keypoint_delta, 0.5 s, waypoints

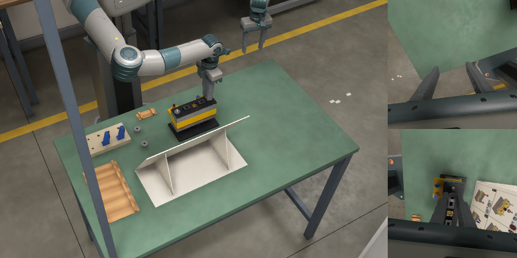R 83 1342 1310, 0 100 0, 47 0 -88, 23. L 289 1319 1582, 0 100 0, -96 0 -29, 68. Base. Camera 1506, 1 77 64, 100 -2 0

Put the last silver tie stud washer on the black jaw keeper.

R509502504513500480491500520 L500499499499501501499501501 B501500500
